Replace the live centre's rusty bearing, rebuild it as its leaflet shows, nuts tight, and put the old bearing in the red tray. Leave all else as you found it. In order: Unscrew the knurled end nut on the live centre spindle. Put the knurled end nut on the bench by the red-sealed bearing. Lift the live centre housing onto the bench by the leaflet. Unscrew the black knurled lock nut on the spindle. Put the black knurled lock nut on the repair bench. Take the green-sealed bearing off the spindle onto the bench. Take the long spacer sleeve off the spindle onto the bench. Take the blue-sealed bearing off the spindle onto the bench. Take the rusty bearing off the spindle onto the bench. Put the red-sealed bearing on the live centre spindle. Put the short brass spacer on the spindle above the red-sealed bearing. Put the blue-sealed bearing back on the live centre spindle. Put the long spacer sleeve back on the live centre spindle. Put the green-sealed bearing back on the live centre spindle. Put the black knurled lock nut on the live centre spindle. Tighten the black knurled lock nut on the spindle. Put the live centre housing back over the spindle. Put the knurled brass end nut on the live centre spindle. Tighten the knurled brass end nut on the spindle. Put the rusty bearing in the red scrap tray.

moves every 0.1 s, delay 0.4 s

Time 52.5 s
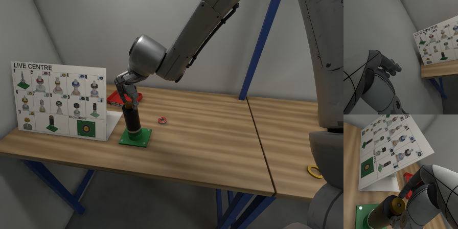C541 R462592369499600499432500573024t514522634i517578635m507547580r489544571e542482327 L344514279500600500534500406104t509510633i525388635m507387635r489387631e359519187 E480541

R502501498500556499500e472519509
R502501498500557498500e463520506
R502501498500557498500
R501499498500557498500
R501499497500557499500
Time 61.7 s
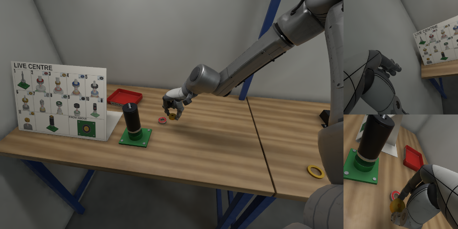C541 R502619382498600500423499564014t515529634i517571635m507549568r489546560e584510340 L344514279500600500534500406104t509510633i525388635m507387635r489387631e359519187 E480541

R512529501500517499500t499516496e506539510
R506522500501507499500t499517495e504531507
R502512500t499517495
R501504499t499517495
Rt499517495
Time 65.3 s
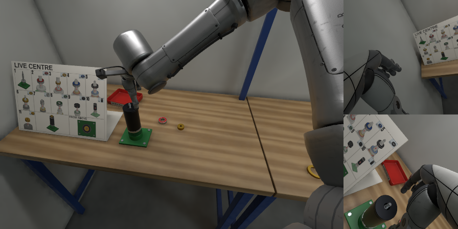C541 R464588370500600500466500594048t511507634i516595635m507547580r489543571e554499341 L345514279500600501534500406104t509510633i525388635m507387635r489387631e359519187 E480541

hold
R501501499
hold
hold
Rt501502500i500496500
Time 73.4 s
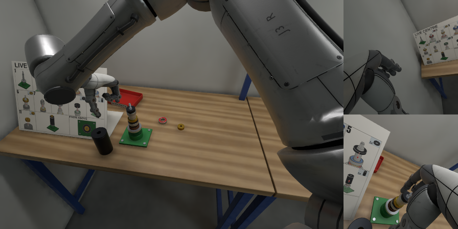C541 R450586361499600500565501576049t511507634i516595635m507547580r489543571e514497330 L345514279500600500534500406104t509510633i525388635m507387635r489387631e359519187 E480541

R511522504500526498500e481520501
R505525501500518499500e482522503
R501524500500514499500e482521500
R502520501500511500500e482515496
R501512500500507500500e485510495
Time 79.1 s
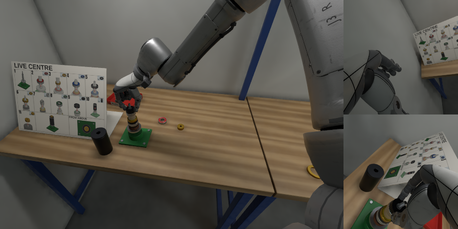C541 R462598369499600501400499505015t515528634i516570635m507549567r489547560e547492336 L344514279500600501534501406104t509510633i525388635m507387635r489387631e359520187 E480541

R501498499499447500500t504540483e484557525
R502498500500446499500t504540483e476559520
R502498500500447499500t504540483
R502499500500447499500t504540483
R501499500500447499500t503539483
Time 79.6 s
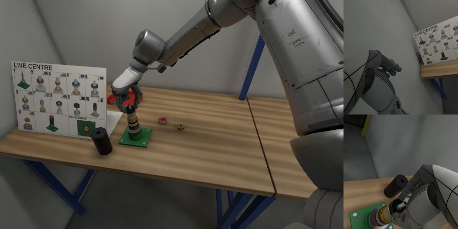C541 R462598368499600500429499430015t515528634i516570635m507549567r489547560e543511345 L344514278500600501534501406104t509510633i525388635m507387635r489387631e358520186 E480541

R501499500500451499500t503539483
R501499500500470499500t503539483
Rt503539483
Rt503539483
Rt503539483
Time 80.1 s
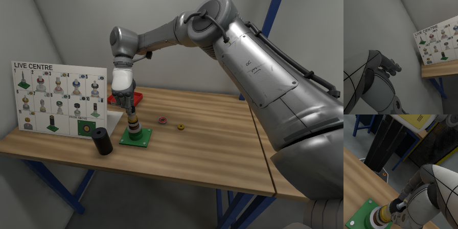C541 R464598368499600499513500401015t515528634i516570635m507549567r489547560e523527346 L345514278500600501534500406104t509510633i525388635m507387635r489387631e359520187 E480541

Rt502528490i506470488
R501499499500502500500t500509498i501491498
R500499499500505500500t500499500i500501500
R500499499500509500500
R501500499500514500500
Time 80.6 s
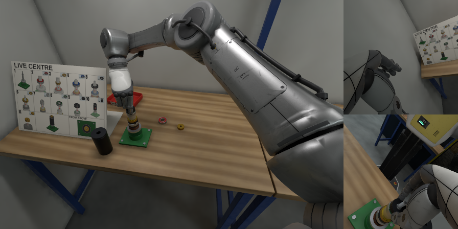C541 R463598368500600499523499403015t515528634i516570635m507549567r489547560e520528345 L345514278500600501534500406104t509510633i525388635m507387635r489387631e359519187 E480541

R501500499500525500500t500499500i500500499
R502499499501535501500t499497500i500502500
R503499499501545501500t499494500i500506500m500499504r500498504
R503498499500551501500i500507500m500499506r500499505e548480504
R502498499499554501500t500498500i501504500m500500506r500499506
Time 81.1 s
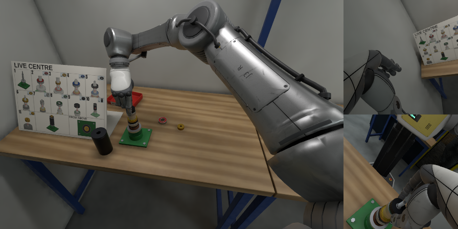C541 R463598368501600499501499400019t515526634i516573635m507549567r489547560e525527347 L345514278500600501534500406104t509510633i525388635m507387635r489387631e359519187 E480541

R502498499500554502500i500501500m499500507r500499506
R502498499500555502500m499499506
R502498499500555502500t500501500m500499505r500498504
R501498499500554501500m500500502
R500498499501554501500m500500501
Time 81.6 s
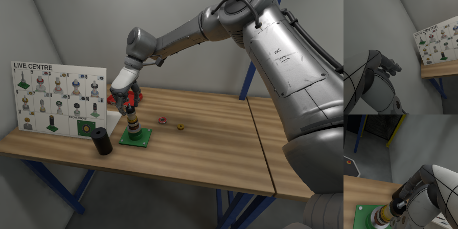C541 R462598368501600500424501435027t514521634i516580635m507548575r489545567e548516348 L345514278500600501534500406104t509510633i525388635m507387635r489387631e359519186 E480541

R500499498501554501500m500500501
R500498498501553501500
R501498499501547501500e459461471
R502498500502541500500e463474477
R505501501501540498500e462482479
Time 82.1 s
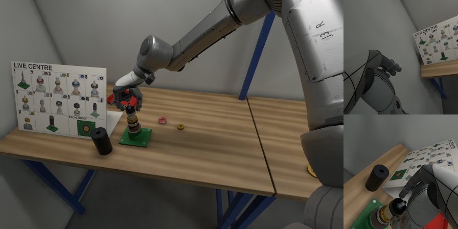C541 R462598368500600499404500526026t514522634i516580635m507547580r489543571e553497339 L344514278500600500534500406104t509510633i525388635m507387635r489387631e358519186 E480541

R504500501501546498500e458487480
R502500500501551499500e461497487
R502500498501553498500e469510500
R502501497501554498500e475523511
R503501497500555498500e467523507
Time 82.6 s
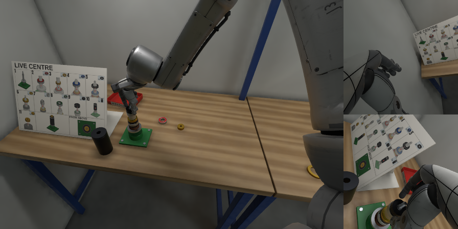C541 R462597370498600499452500588026t514522634i516580635m507547580r489543571e535484327 L345514279500600500534500406104t509510633i525388635m507387635r489387631e359519187 E480541

R502501498500555498500
R501499498500554498500
R500499497500554498500
R500499497500554498500
R501500498499554498500e462529496
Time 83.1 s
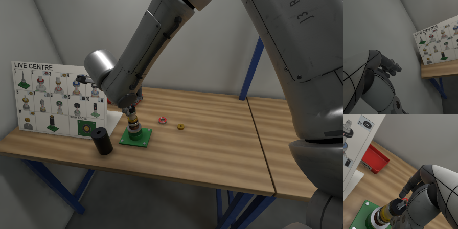C541 R463598370498600500544501590026t514522634i516580635m507547580r489543571e521491328 L345514279500600500534500406104t509510633i525388635m507387635r489387631e359519187 E480541

R502500499499554499500
R501499498499547499500
R501499498499528499500
R501500499500510500500
R501500499500502500500
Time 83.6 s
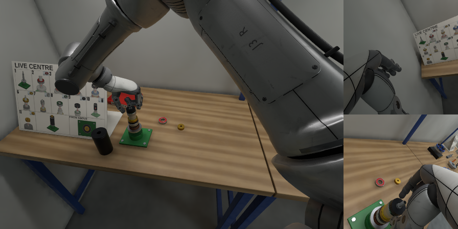C541 R464598369500600500599500515026t514522634i516580635m507547580r489543571e505502327 L345515279500600500534500406104t509510633i525388635m507387635r489387631e359519187 E480541

hold
R501499499
Rt500501500i500498500
Rt501505500i500494500
Rt501508500i500491500
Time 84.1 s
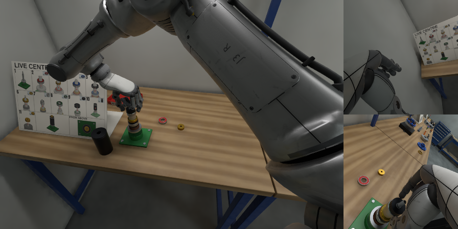C541 R463598369500600500599500490026t514522634i516580635m507547580r489543571e502507328 L345514279500600501534501406104t509510633i525388635m507387635r489387631e359520187 E480541

hold
Ri501495499m500500499
Rt501509498i502490497m500500497r500501497
Rt501515496i502484495m500500496r500500497
Rt501515496i502485496r500500497
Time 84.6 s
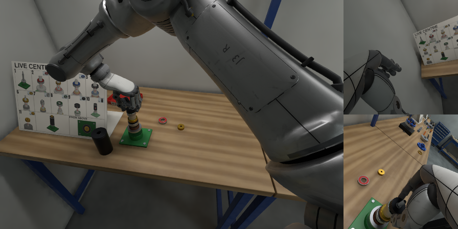C541 R463598369500600500599500490017t515527634i516574636m507547580r489543571e502507328 L345514279500600501534500406104t509510633i525388635m507387635r489387631e359519187 E480541

R502499499500497500500t501516496i502484496m500500497r500500497
R502499500500491500500t501516496m500500497r500500497e497497496
R501499500500482500500t501515496m500500497r500500497
R501499500501472500500t501516496m500500497r500501497
R501499500501463501500t501515496m500500497r500501497
R502499500500454501500t501515496i503483495m500500497r500501497
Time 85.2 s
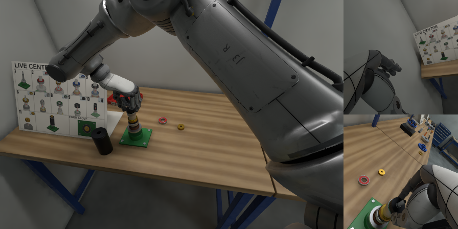C541 R463598369501600500600499495015t515529634i516573635m507547574r489544566e502506327 L345515279500600500534500406104t509510633i525388635m507387635r489387631e359519187 E480541

R501499500500449501500t501515496m500500497r500501498e523475497
R501499500500447500500t501515496m500501498
R501499500500446501500t501516496m500501498r500502499
R501499500500446501500t501516496m500501499e547491516
R501499499500446501500t501516496e556502524
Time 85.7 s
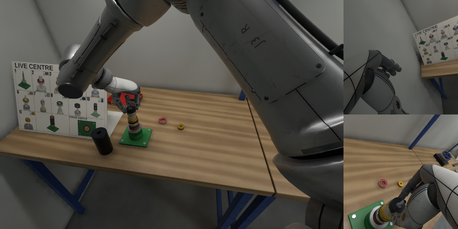C541 R463598369501600500580500560015t515529634i516573635m507547570r489545561e510495326 L345514279500600501534500406104t509510633i525388635m507387635r489387631e359519187 E480541

R500499499500446502500t501516496e565515531
R500499499500446502500t501515496
R500499499500447502500t501515496
R500499499499446501500t501515496e555524518
R500499499499446501500t501515496
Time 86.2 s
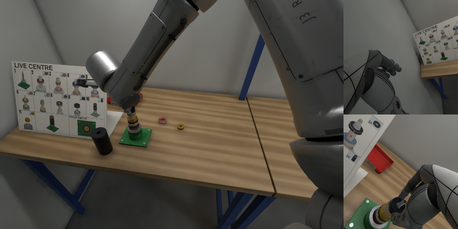C541 R463598369501600500496500600016t515529634i516573635m507548568r489547560e534492334 L345514279500600501534500406104t509510633i525388635m507387635r489387631e359519187 E480541

R500500499499447502500t501515496e515499499
R500500497499447502500t501516496
R499498498500450502500t501516496e459474482
R499497498499460502500t501515496e469493494
R501498497499469500500t501516496i503485496e485508504
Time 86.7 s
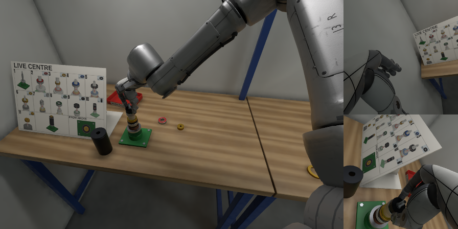C541 R462598369501600501416500554016t515529634i516572635m507548568r489547560e556498339 L344514278500600501534500406104t509510633i525388635m507387635r489387631e358520186 E480541

R503500498499474499500t501518495i502487496e491514509
R502499498499474500500t501519495e492518511
R500498497499465500500t501517495i502485496e493530517
R500499497499454500500t500514497i502487497e491545524
R501499497499447500500t501516496i503486496e486555526
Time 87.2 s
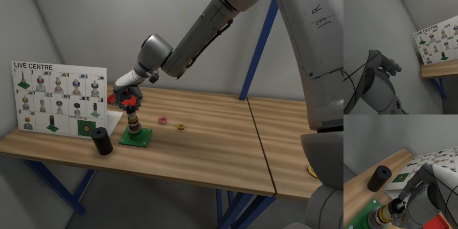C541 R462597368500600501401500488016t515528634i516572635m507548568r489547560e546494336 L345514278500600500534500406104t509510633i525388635m507387635r489387631e359519186 E480541

R501499498499446499500t501518495e478561523
R502499499499447499500t501518495e467557515
R502499499499447499500t501518495
R502499498499447499500t501517496i502485496
R502499498500449499500t501516496
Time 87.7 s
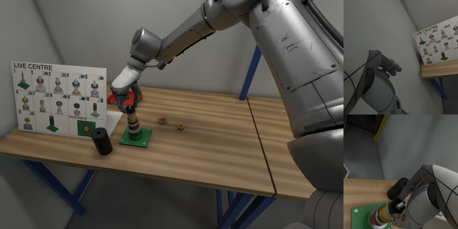C541 R462598368499600501440500420017t515527634i517571635m507548568r489547560e541514346 L344514278500600500534500406104t509510633i525388635m507387635r489387631e359520186 E480541

R502499498500465499500t501516496
Rt501516496
Rt501514497i502487497
Rt500513497i501489498
R502499499500500500500t501515496i502488497
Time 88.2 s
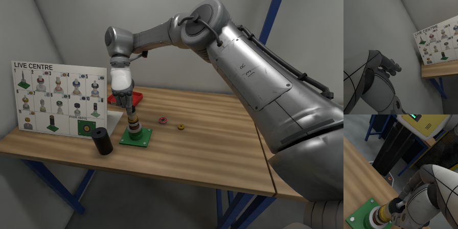C541 R463597368499600499521499402016t515528634i517572635m507548568r489547560e522527345 L345514278500600501534500406104t509510633i525388635m507387635r489387631e360519187 E480541

Rt501515496
Rt501515497
Rt501515497
R502499499500500500500t501515497
Rt501515496
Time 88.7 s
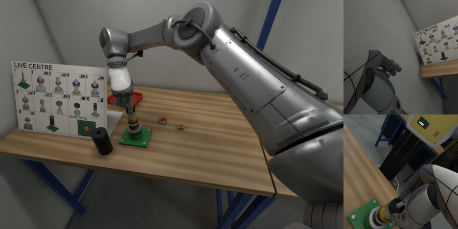C541 R463597368500600499524499403016t515528634i517572635m507548568r489547560e520528345 L345514278500600500534500406104t509510633i525388635m507387635r489387631e359519187 E480541

Rt501515496
Rt501514496
Rt501514496
R502499499500502500500t501507499i501493499
R503499499501504500500t500500501i500499500
R503500499501507500500t500499500i500501500
R502500499501511500500
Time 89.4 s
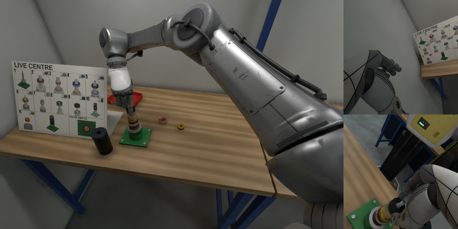C541 R463597368500600499524499403016t515528634i517572635m507548568r489547560e520528345 L345514278500600500534500406104t509510633i525388635m507387635r489387631e359519187 E480541

R501500499500520500500t500500499i500501500
R501499499500530501500i500501500
R502499499500540501500t499496500i500505500m500500501
R502498499500548501500m500499506r500498505e545484506
R501497499500553501500
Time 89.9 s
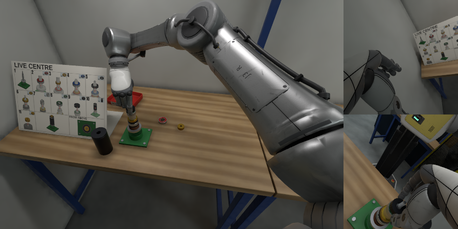C541 R463598368501600500508500400019t514526634i517574635m507548568r489547560e524527346 L345514278500600501534500406104t509510633i525388635m507387635r489387631e359519187 E480541

R501497500500555502500m500500507r500499506
R501498499500555502500m500500506r500499506
R502498499500555502500m500500505r500499505
R501497499500555502500e526466486
R501498499501555502500m500500502r500499502
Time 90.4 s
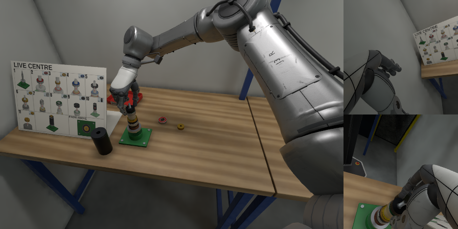C541 R463597368501600500432501427025t514522634i517579635m507547574r489545566e546518348 L345514278500600501534500406104t509510633i525388635m507387635r489387631e359519186 E480541

R501498498501555501500
R500498498500555501500
R500497499501548501500
R501498500502536500500e468471478
R503498501502527500500
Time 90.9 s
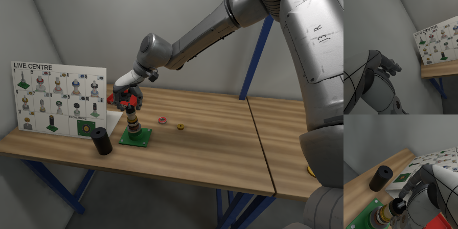C541 R462597368500600499403500524025t514522634i517579635m507547580r489543571e555499340 L344514278500600500534500406104t509510633i525388635m507387635r489387631e359519187 E480541

R505501501501524499500e480489489
R503499501501524500500e479491490
R501499500501532500500e474493490
R500499499501544500500e471499492
R501500498501552499500e472510500
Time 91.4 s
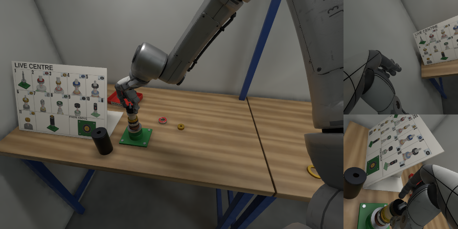C541 R462597369499600499429500570025t514522634i517579635m507547580r489543572e542486331 L345514279500600500534500406104t509510633i525388635m507387635r489387631e359519187 E480541

R503500498500555498500e476522511
R504500498500555498500e473526513
R504501498500555498500e462522503
R502501498500555498500e454518494
R500499497500554498500
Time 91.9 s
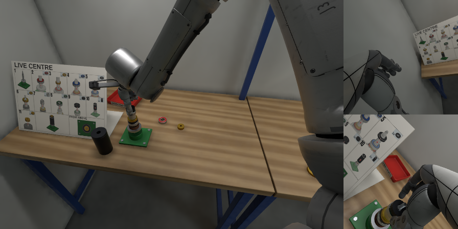C541 R462597370498600500497500600025t514522634i517579635m507547580r489543572e532488330 L345514279500600501534500406104t509510633i525388635m507387635r489387631e359519187 E480541

R501498497500555498500
R502499498500555498500e459523493
R502500499500555499500
R501499498500554499500e471530499
R502500497499539499500
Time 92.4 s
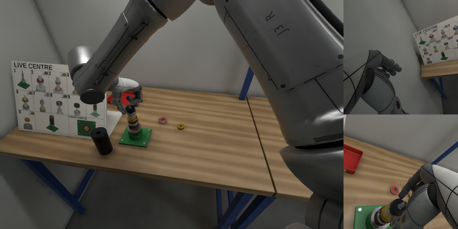C541 R463597370499600500580501560025t514522634i517579635m507547580r489543572e514497330 L345514279500600501534500406104t509510633i525388635m507387635r489387631e359519187 E480541

R502499498499518499500
hold
hold
hold
hold
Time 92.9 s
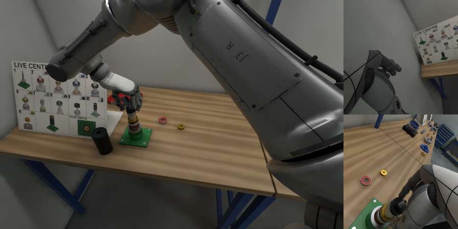C541 R463597369500600500600500490025t514522634i517579635m507547580r489543572e504507328 L345514279500600500534500406104t509510633i525388635m507387635r489387631e359519186 E480541

Rt501503500i500498500
Rt501506500i500494500
Rt502509500i500491500
Rt501504500i500495500
Rt500501500i500500499
